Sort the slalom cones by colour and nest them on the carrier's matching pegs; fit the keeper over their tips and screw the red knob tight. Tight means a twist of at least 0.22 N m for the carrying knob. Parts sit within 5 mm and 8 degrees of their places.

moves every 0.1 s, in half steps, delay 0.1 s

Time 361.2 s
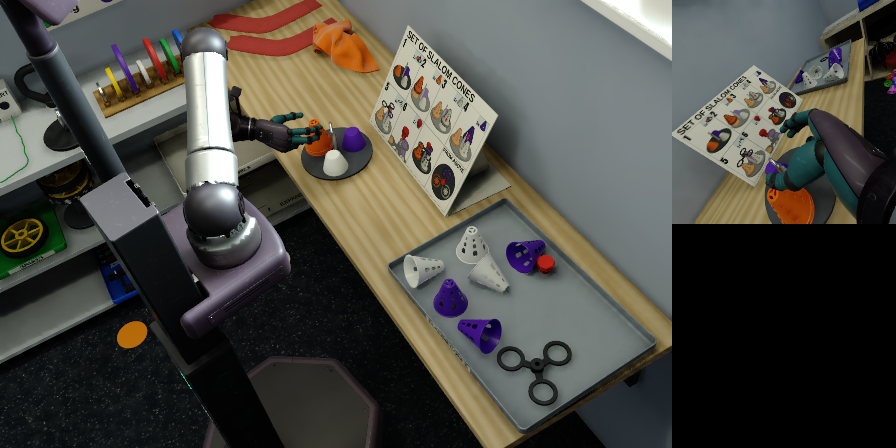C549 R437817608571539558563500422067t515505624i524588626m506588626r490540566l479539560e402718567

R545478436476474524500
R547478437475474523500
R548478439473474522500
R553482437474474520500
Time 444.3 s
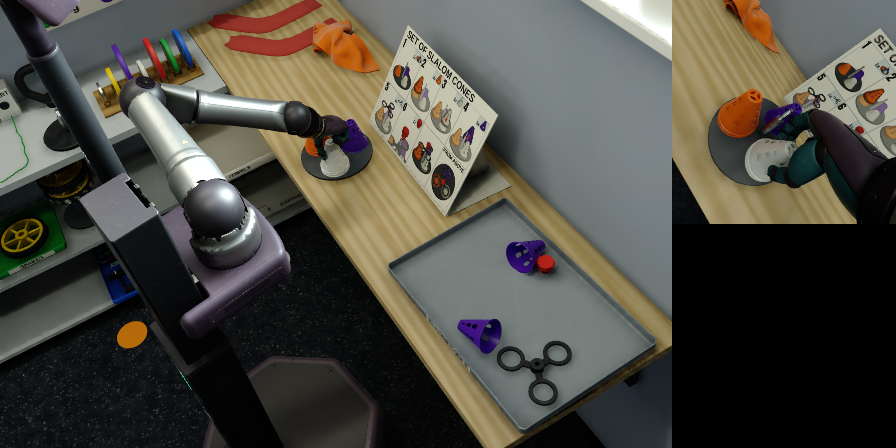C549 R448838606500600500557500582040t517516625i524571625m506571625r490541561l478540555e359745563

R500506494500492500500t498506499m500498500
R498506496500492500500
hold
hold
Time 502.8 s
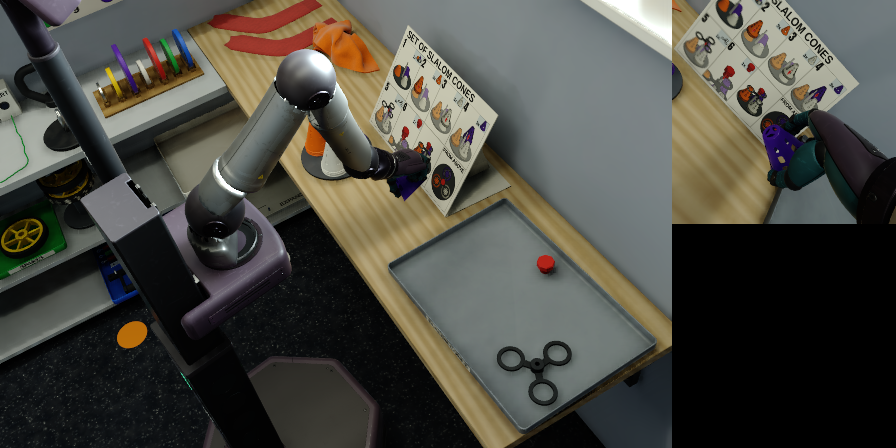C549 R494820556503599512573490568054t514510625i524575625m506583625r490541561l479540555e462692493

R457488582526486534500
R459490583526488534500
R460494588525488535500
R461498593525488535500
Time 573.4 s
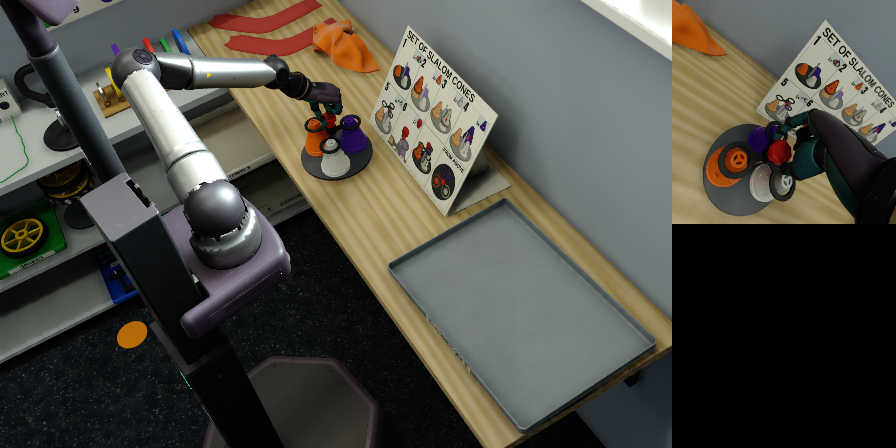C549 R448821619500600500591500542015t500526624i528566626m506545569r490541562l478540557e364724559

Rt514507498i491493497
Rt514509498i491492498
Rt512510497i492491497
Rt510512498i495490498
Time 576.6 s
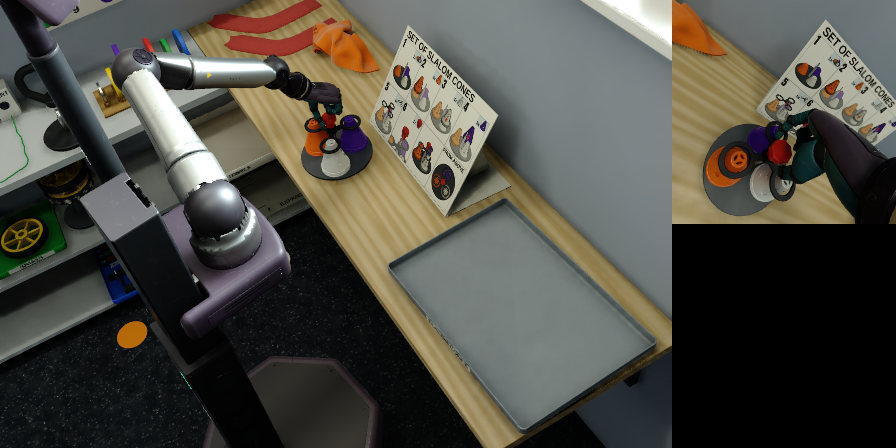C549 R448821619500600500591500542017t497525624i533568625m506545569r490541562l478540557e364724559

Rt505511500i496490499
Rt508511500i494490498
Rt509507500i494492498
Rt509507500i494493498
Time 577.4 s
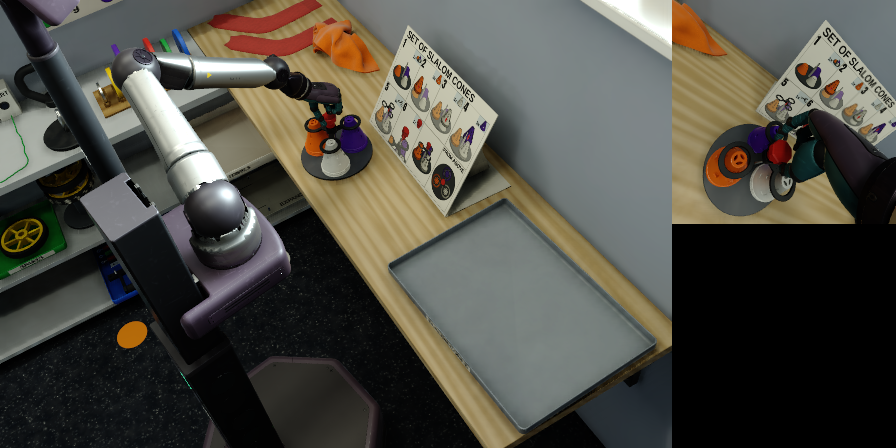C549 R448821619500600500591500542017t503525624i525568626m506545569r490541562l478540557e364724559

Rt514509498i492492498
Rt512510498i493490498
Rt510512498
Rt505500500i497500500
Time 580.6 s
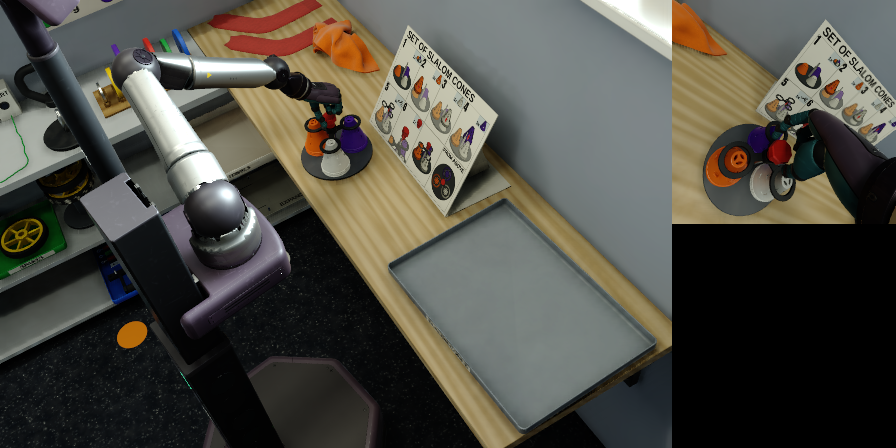C549 R448821619500600500591500542012t496528624i533565625m506545569r490541562l478540557e364724559

Rt508511500i494490498
Rt509507500i495492498
hold
Rt509507500i495493498
Rt509507500
hold
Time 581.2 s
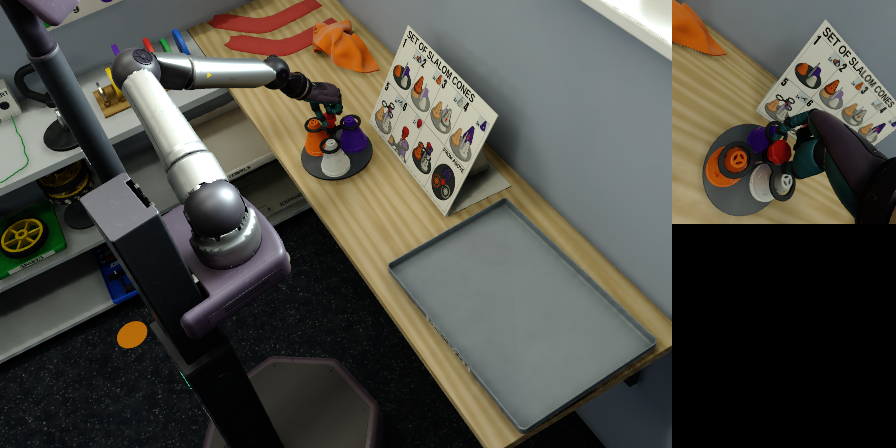C549 R448821619500600500591500542012t498528624i531565626m506545569r490541562l478540557e364724559

Rt509507499i495493497
hold
Rt509507499i495493498
hold
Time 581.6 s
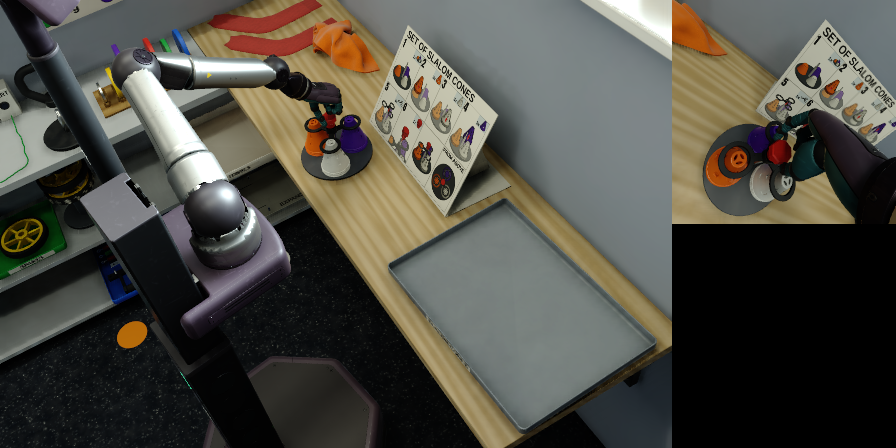C549 R448821619500600500591500542014t500527624i529566625m506545569r490541562l478540557e364724559

Rt500499500i500501500
Rt498497500i502503500
Ri503503500
Rt497500500i503501500
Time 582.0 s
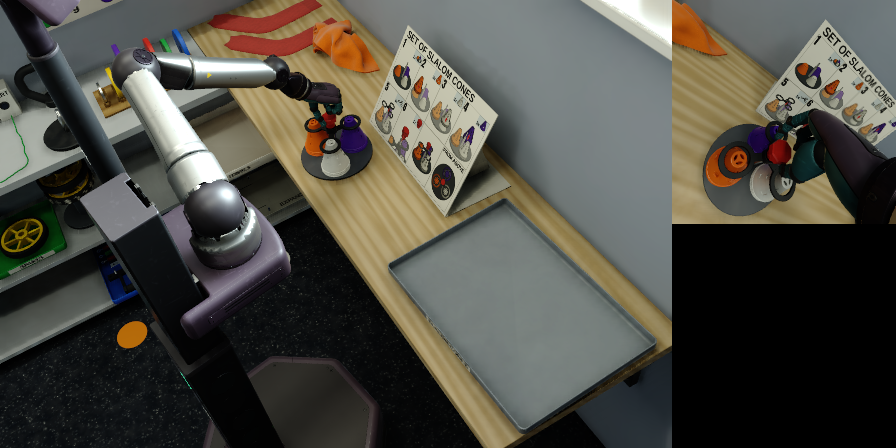C549 R448821619500600500591500542018t500524624i529569625m506545569r490541562l478540557e364724559

Rt496502500i504498500
Rt496503500i504497500
Rt498504500i503496500
Rt501506500i499495499
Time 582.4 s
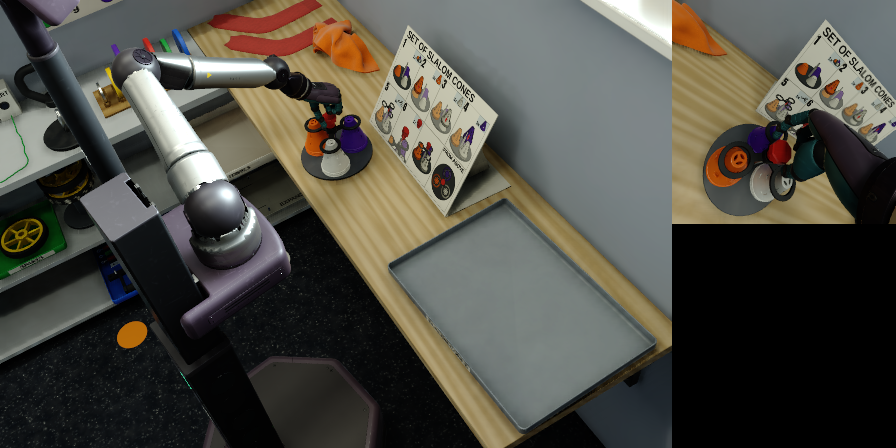C549 R448821619500600500591500542016t495526624i534568625m506545569r490541562l478540557e364724559

Rt506509500i495491499
Rt508511500i493490498
Rt510507500
Rt509507500
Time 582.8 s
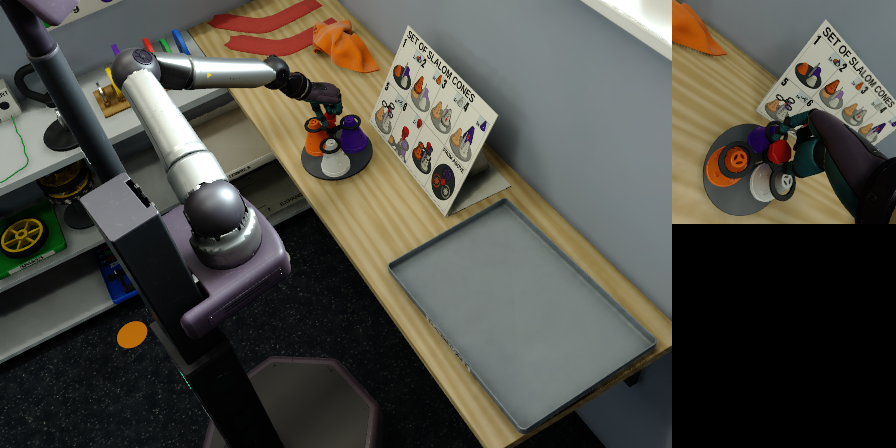C549 R448821619500600500591500542010t497529624i532564625m506545569r490541562l478540557e364724559

Ri496492498
hold
Ri496493498
Rt508508500
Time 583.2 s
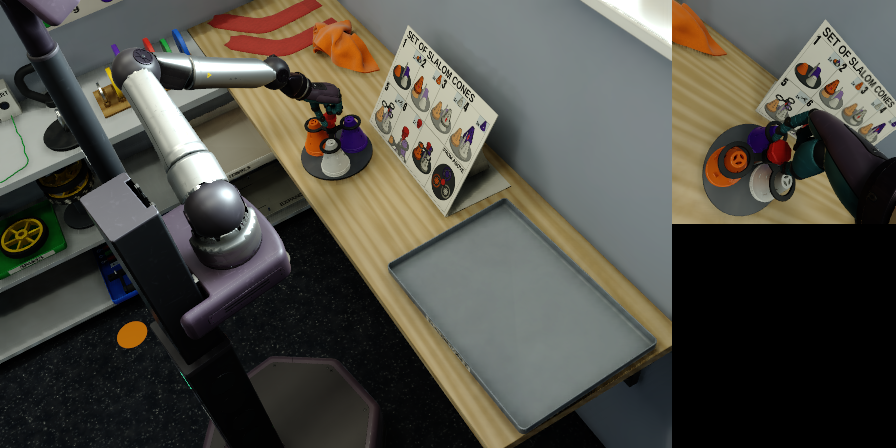C549 R448821619500600500591500542012t498528624i531564626m506545569r490541562l478540557e364724559

hold
hold
Ri496492498
Rt505509499
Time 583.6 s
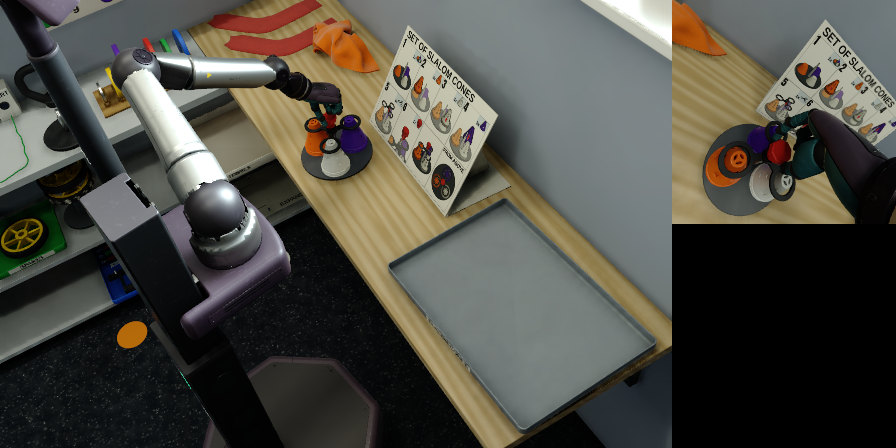C549 R448821619500600500591500542012t499528625i531565626m506545569r490541562l478540557e364724559

Rt501504500i499496499
Rt497499499i503501499
Rt497498500i503503500
Rt502495500i498506500
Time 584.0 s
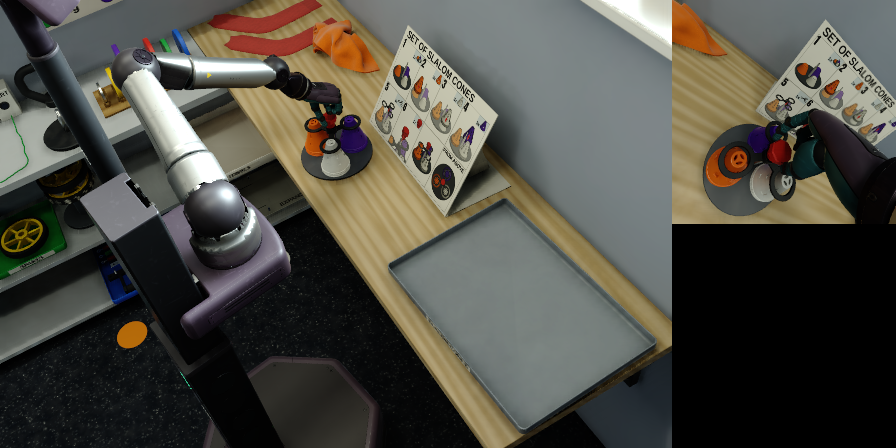C549 R448821619500600500591500542013t497527624i532565625m506545569r490541562l478540557e364724559

Rt509493500i491508500
Rt516493500i486507500
Rt515495500i486504500
Rt499501500i500500501m500500501
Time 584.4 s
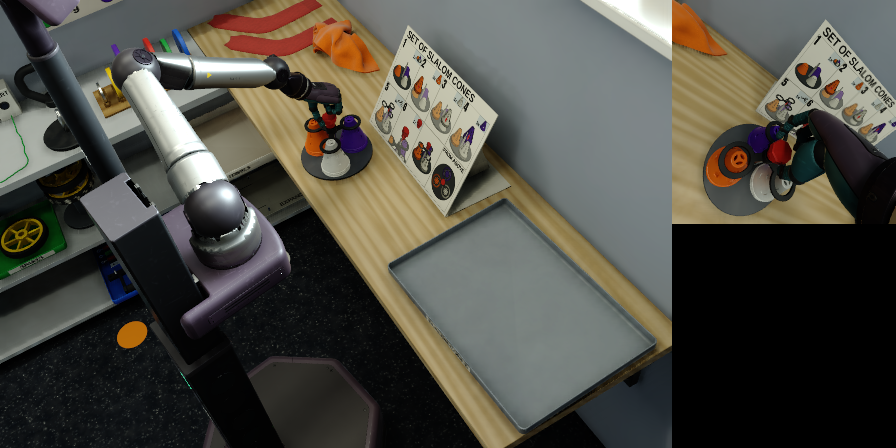C549 R448821619500600500591500542025t508520624i521574625m506545569r490541562l478540557e364724559

Rt503499500i496500500m500499504r500499503l500500501
Rt504499500l501499503
Rt506508500i494496499m500499503r500499503
Rt502506500i498495500r500500502
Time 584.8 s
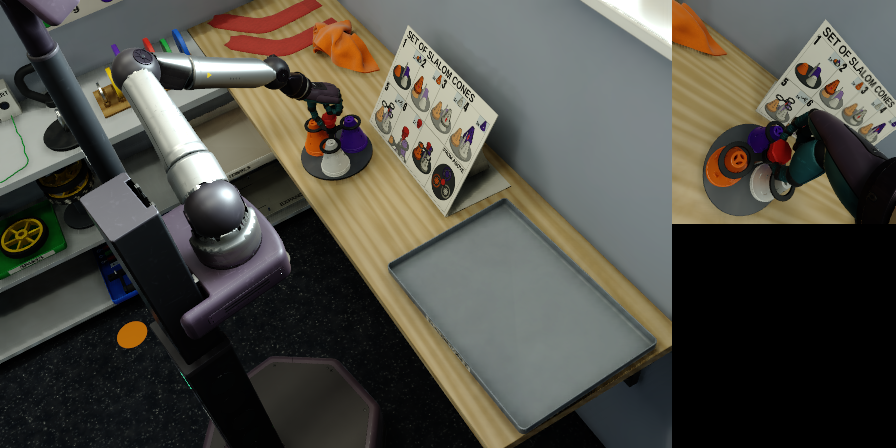C549 R448821619500600500591500542025t514519625i516574626m506544573r490540565l479540558e364724559

Ri500495500l500500501
Ri501498500
Rt501507499i501494499m500500499r500500499l500500499
Rt501511498i501491498m500500497r500500497l500500497
Rl501500497
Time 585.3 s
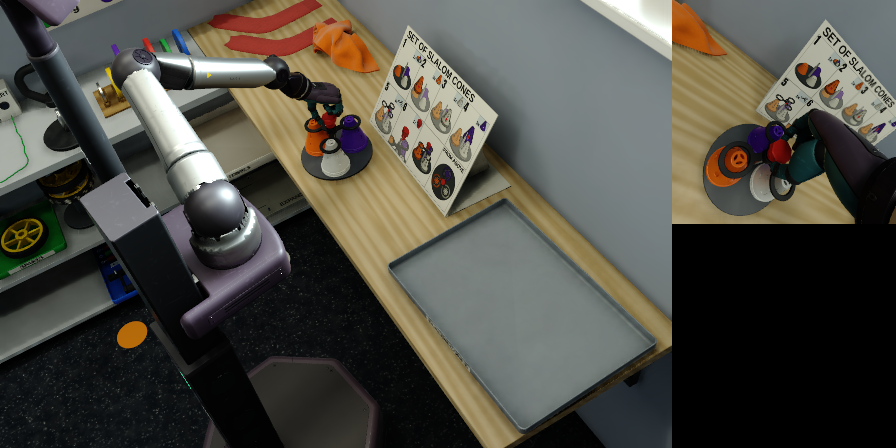C549 R448821619500600500591500542020t514523625i515571626m506544573r490540566l479539559e364724559

Rt501511498i500491498m500500497r500500497
Rm500500497r500500497l501501498
Ri501491498m500500497l500500498
Rm500500497r500500497l500500498
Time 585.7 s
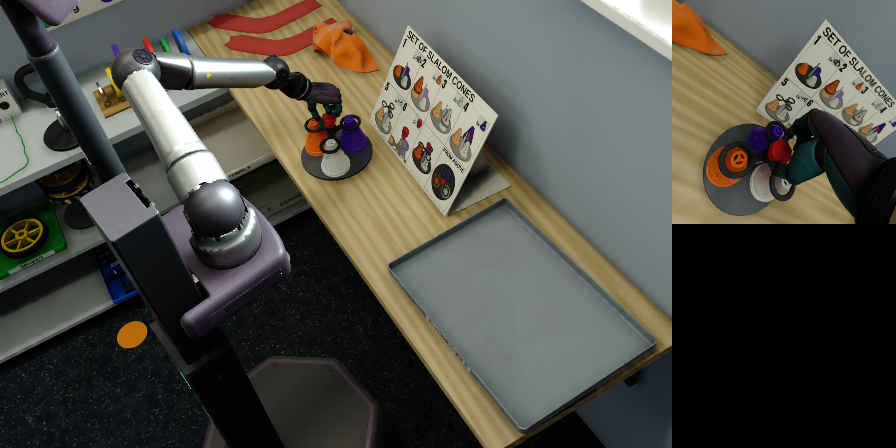C549 R448821619500600499591500542019t514523625i515571625m506544569r490540561l479540555e364724559

Rm500500497r500500497l500500498
hold
Rt502511498m500500497r500501497l500501498
hold
hold
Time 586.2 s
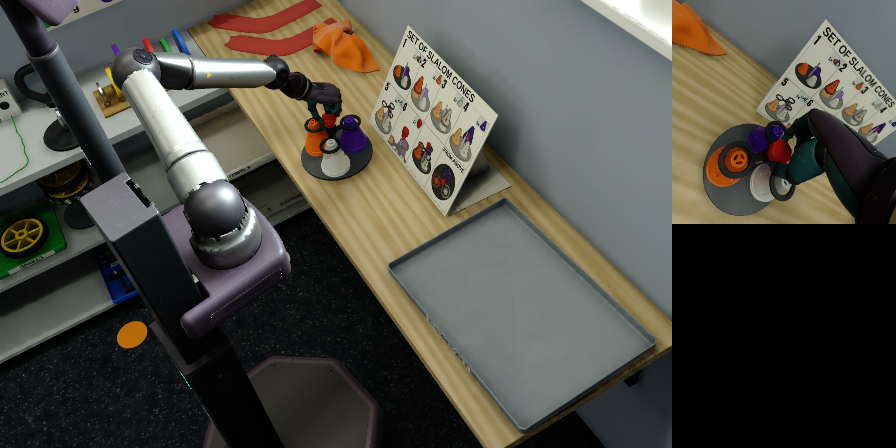C549 R448821619500600499591500542019t514523625i515571625m506544565r490540558l479540553e364724559

Rm500501498r500501499l500501499
hold
hold
Rr499501499
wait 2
Rt500504499i500496499m500500501r500499501l500500501
Rt500496500i500504500m500500502r501499502l500499502
Rt498495500i502504500m500500503r501499503
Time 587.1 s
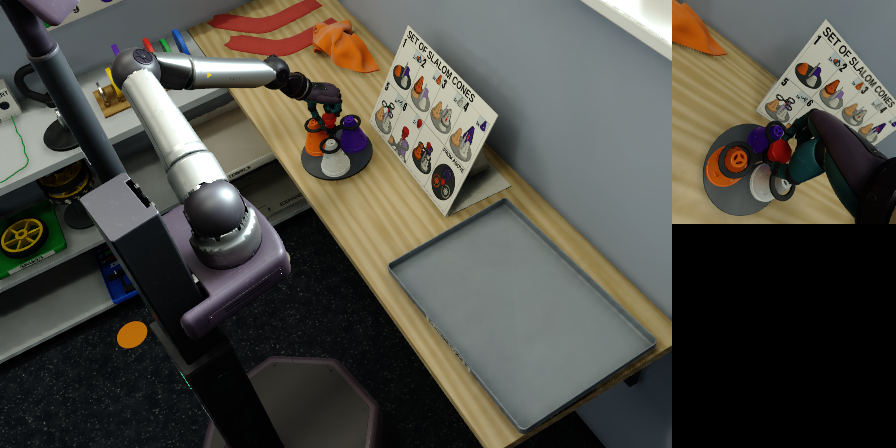C549 R448821619500600500591500542022t514522625i515572625m506545563r490541557l478541552e364724559

Rt492498500i508503500r500500503l501499502
R500500497t485503500i514498500m500500502l501500502
Rt483507500i516493500m500499502r500500502
Rt488509500i511492500
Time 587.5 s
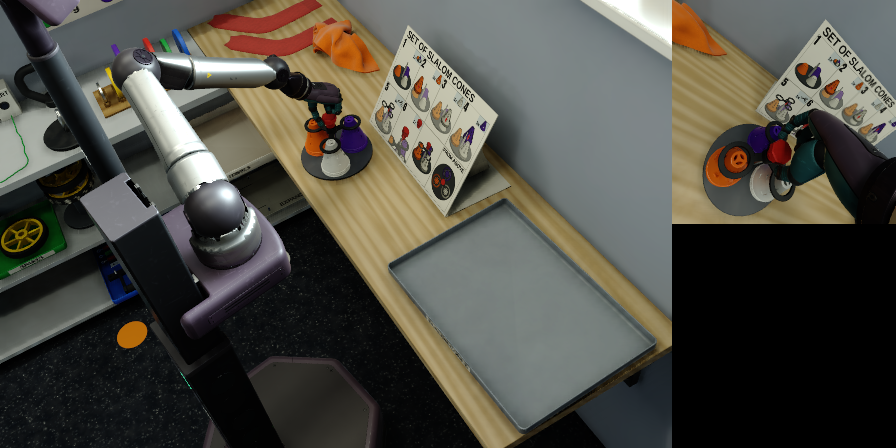C549 R448822619500600500591500542022t500522625i529572625m506545566r490541560l479541555e364724559

R500498497t497509500i503491500m500500502l500500501
Rt505511500i497490499r500500501
Rt508512500i494489498
Rt510508500i495493498l500500501
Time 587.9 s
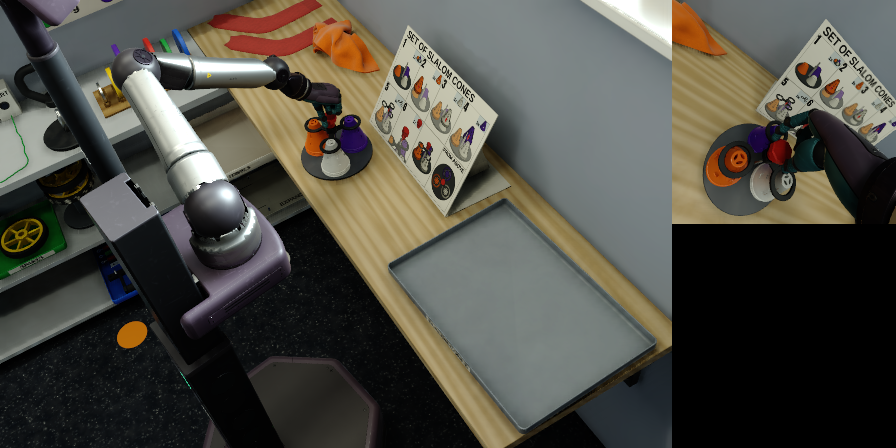C549 R448822619500600499591500542009t497530625i532563626m506545568r490541562l478541556e364724559

Ri495494498
Rt511506500i494494498m500500501
Rt511506499i492495497r500500501
Rt512506499i491495498
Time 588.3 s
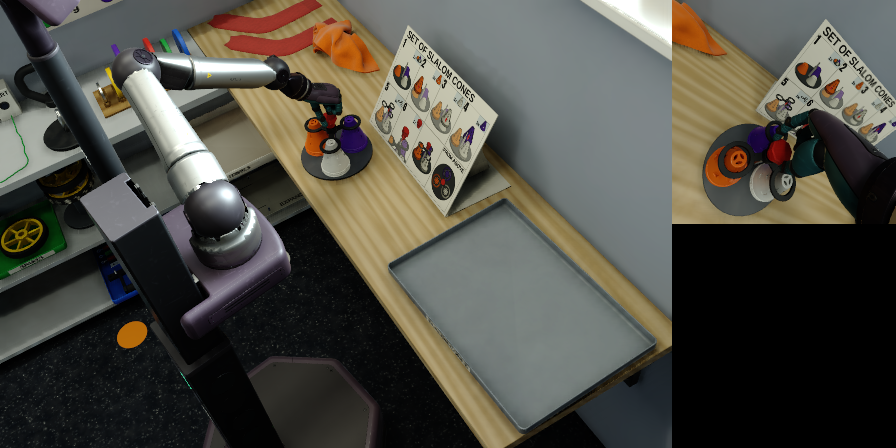C549 R448822619500600500591500542013t501527625i528566626m506545569r490541562l478541556e364724559

Rt513507498i491494497
Rt513508498i492493498
Rt512509498i493492498
Rt510510498
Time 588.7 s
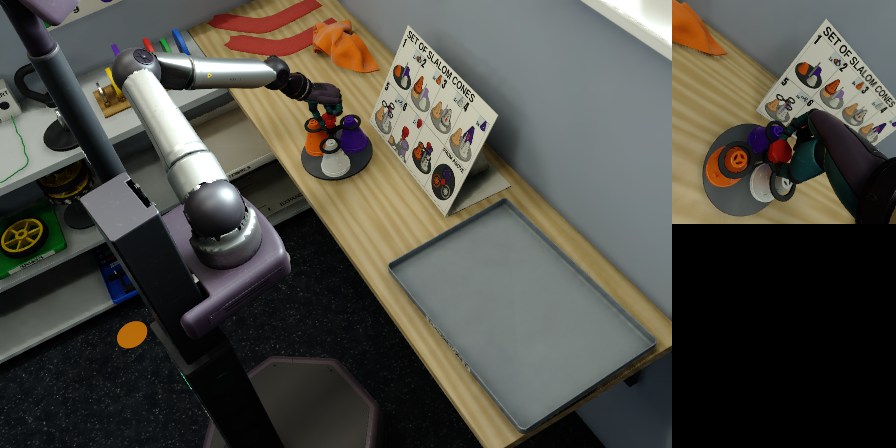C549 R448822619500600500591500542019t512523625i517570625m506545569r490541563l478541556e364724559

Rt505499500i497501500
Rt503496500i499504500
Rt501496500i499505500
Rt495497500i505503500
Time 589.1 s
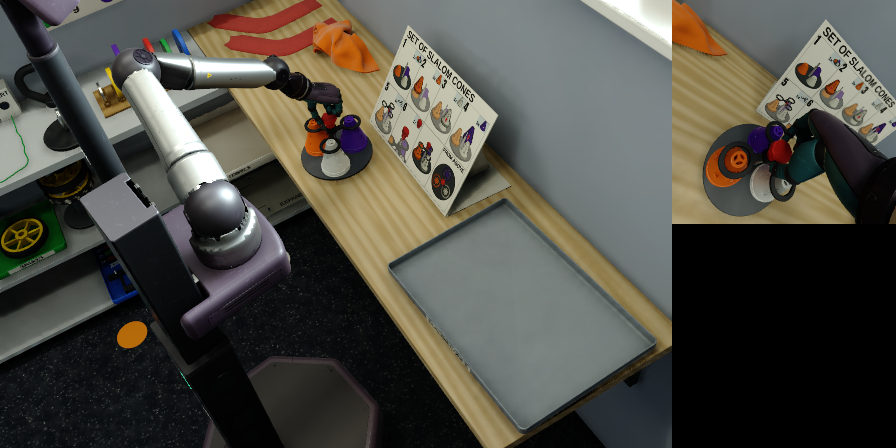C549 R448821619500600500591500542024t516520625i514574625m506545569r490541563l478541556e364724559

Rt487501500i513499500
Rt482506500i518494500
Rt484508499i516492500
Rt492509499i507492499
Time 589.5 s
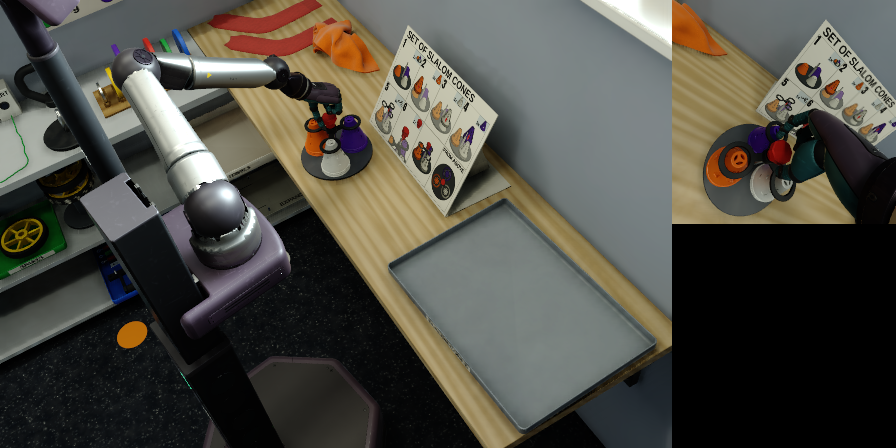C549 R448821619500600500591500542019t498523625i532570626m506545569r490541563l478541556e364724559

Rt501511500i498490499
Rt507512500i494489498
Rt509508501i494492499
Rt509507500
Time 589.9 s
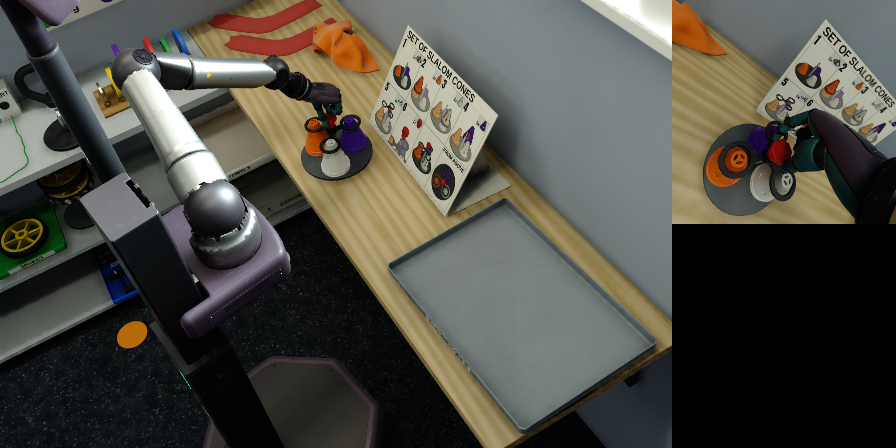C549 R448821619500600500591500542010t497529625i532563625m506545569r490541563l478541556e364724559

Rt510506500i494494498
Rt510506499i493494497
Rt512506499i492495498
Rt513506499i492495498
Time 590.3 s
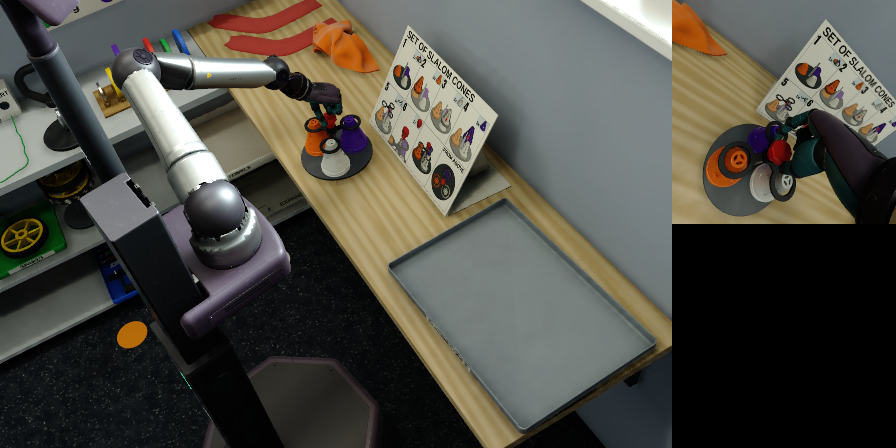C549 R448822619500600500591500542014t502526625i526567625m506545569r490541563l478541556e364724559

Rt514508498i492494498
Rt512509498i492492498
Rt511510497
Rt506500500i496501500
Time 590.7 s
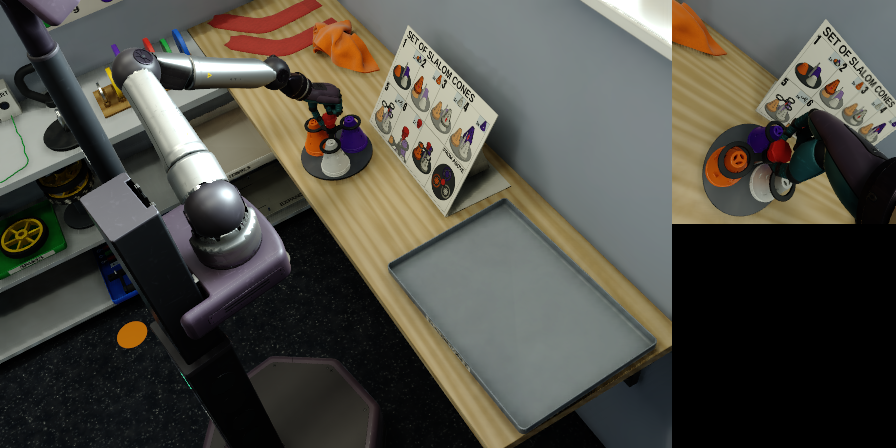C549 R448822619500600500591500542020t513523625i516570625m506545569r490541563l478541556e364724559

Rt503498500i498503500
Rt502496500i499505500
Rt498497500i502504500
Rt490499500i509501500
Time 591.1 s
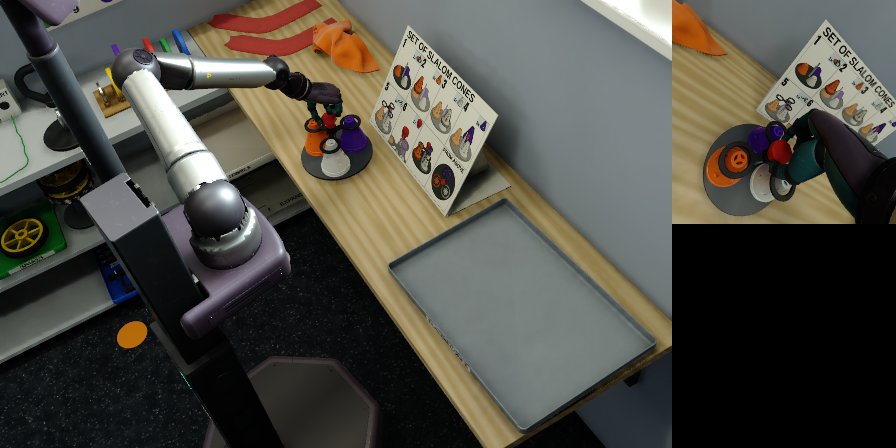C549 R448821619500600500591500542025t516519625i515575626m506545569r490541563l478541556e364724559

Rt483504500i516496500
Rt481508499i517492500
Rt488509499i511491499
Rt498510500i502491499
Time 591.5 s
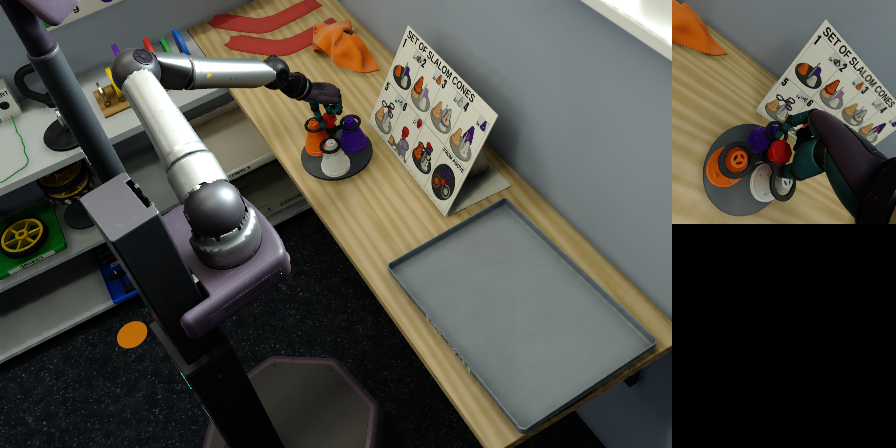C549 R448821619500600500591500542016t495525625i533568626m506545569r490541563l478541556e364724559

Rt506511500i496490498
Rt509511500i494490498
Rt509507501i495493499
Rt509506500i494494498
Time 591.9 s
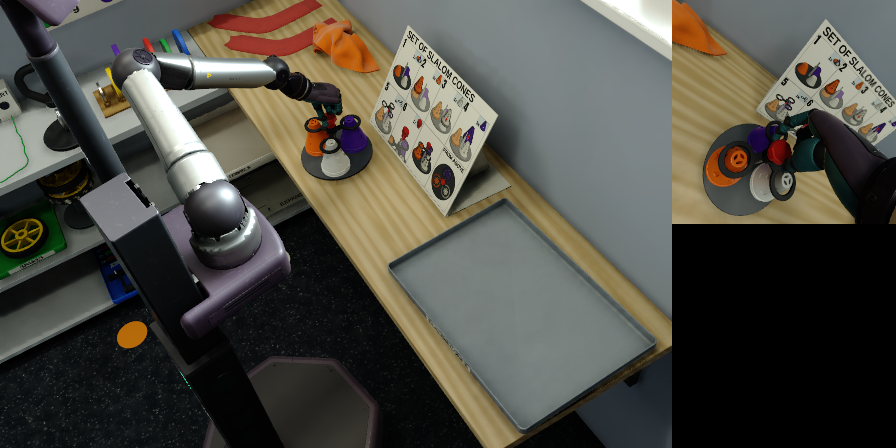C549 R448821619500600500591500542009t498530625i532564625m506545569r490541563l478541556e364724559

Rt510505500i493494498
Rt512505499i492495498
Rt513506499i492495498
Rt514507498i492494498
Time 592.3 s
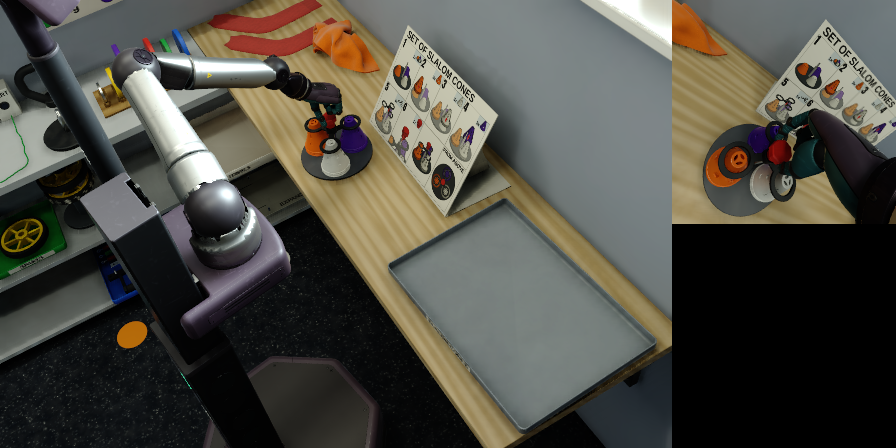C549 R448822619500600500591500542016t503525625i525568626m506545569r490541563l478541556e364724559

Rt513509498i492493498
Rt512510498i493491498
Rt510511498i496491498
Rt505499500i498502500
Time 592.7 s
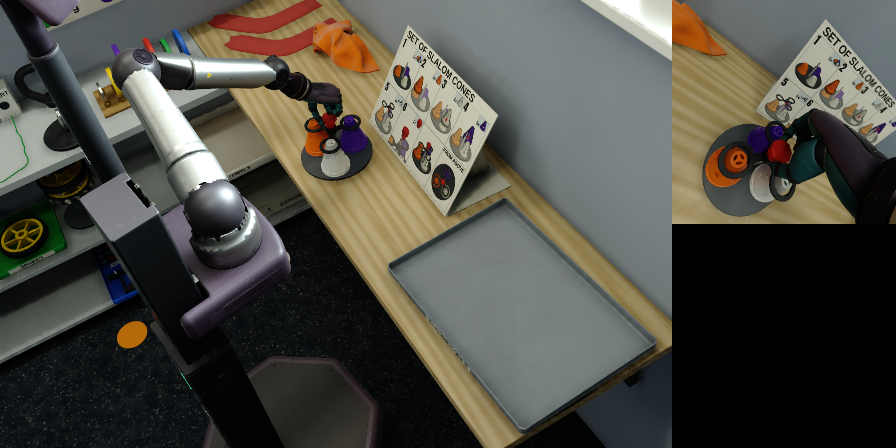C549 R448822619500600500591500542020t514522625i515570626m506545569r490541563l478541556e364724559

Rt503496499i499505500
Rt500496500
Rt493498500i506502500
Rt485502500i514498500
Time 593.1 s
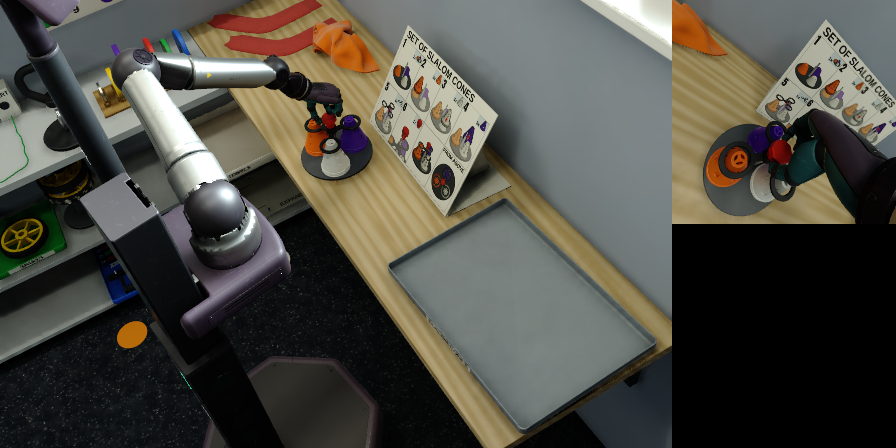C549 R448821619500600500591500542026t515518625i515575626m506545569r490541563l478541556e364724559

Rt481507500i518493500
Rt485509499i514492499
Rt495510499i506491499
Rt504511500i498490499
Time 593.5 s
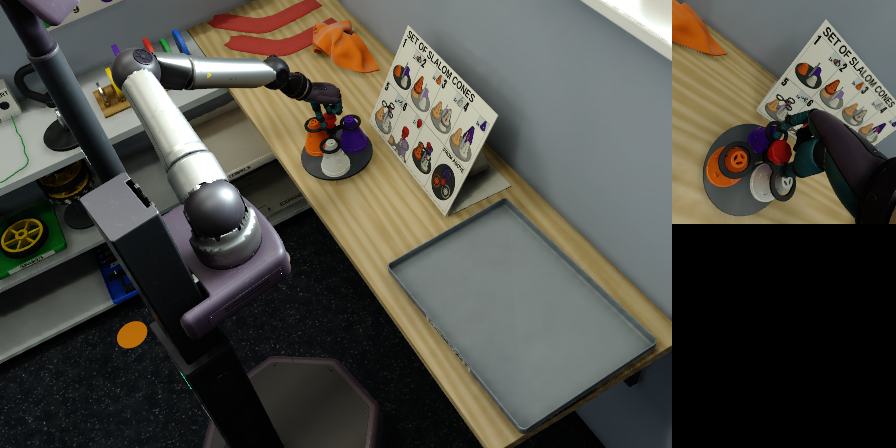C549 R448821619500600500591500542014t495527625i534567625m506545569r490541563l478541556e364724559

Rt508511500i494489498
Rt509508501i494492499
Rt509507500i494493498
Rt510506500i494494498
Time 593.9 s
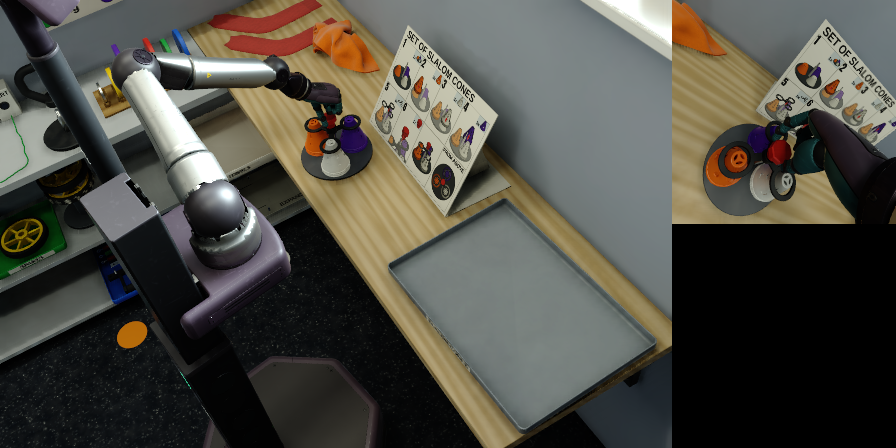C549 R448821619500600500591500542011t498529625i531564626m506545569r490541563l478541556e364724559

Rt511506499i493494497
Rt513506499i492494498
Rt514507498i491494497
Rt514508498i491493498
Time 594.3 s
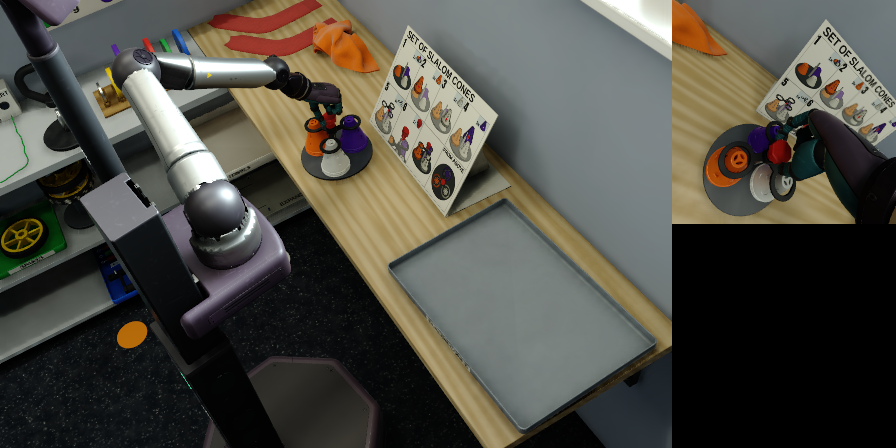C549 R448821619500600500591500542018t505524625i524569626m506545569r490541563l478541556e364724559

Rt513510498i492492498
Rt511511498
Rt505501500i496500500
Rt503497500i498503500
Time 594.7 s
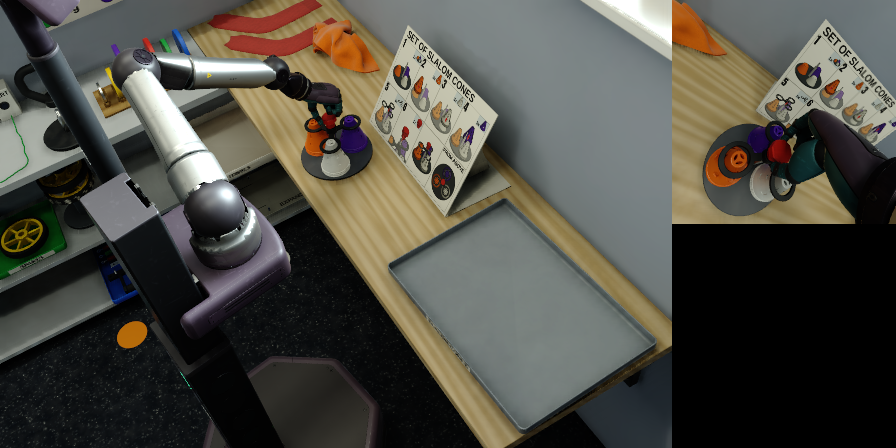C549 R448821619500600500591500542021t515522625i515571626m506545569r490541563l478541556e364724559

Rt502496500i499504500
R500500497t497497500i504503500
Rt488500500i511500500
Rt482505500i517495500
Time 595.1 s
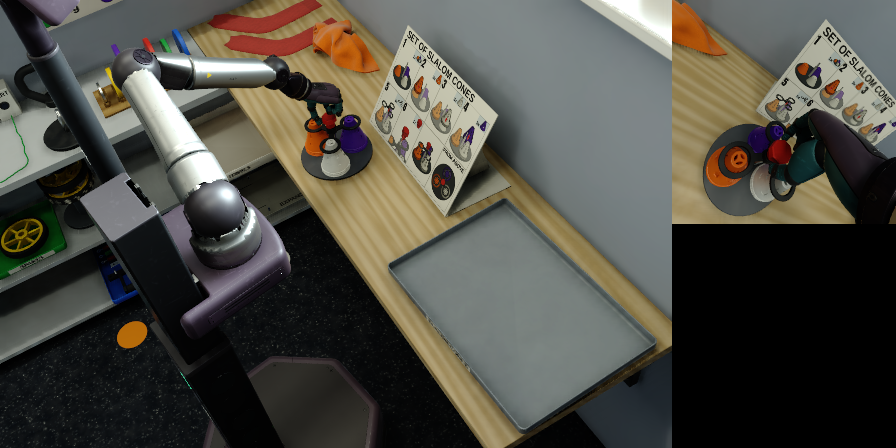C549 R448822619500600500591500542026t512518625i519575626m506545569r490541563l478541556e364724559

Rt482509499i516492500
Rt490510499i509491499
Rt500511500i501491499
Rt507511500i495489498
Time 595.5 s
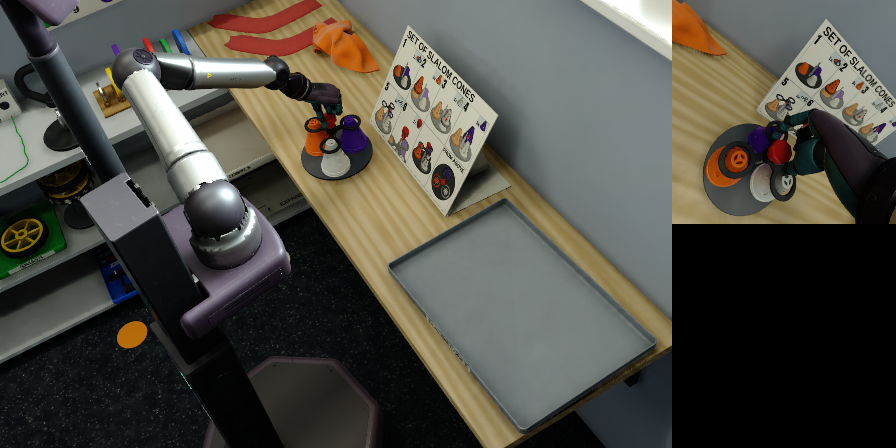C549 R448822619500600500591500542012t496528625i534565625m506545569r490541563l478541556e364724559

Rt508511500i494490498
Rt509507500i494492498
Rt510506500i494493498
Rt511505500i493494498
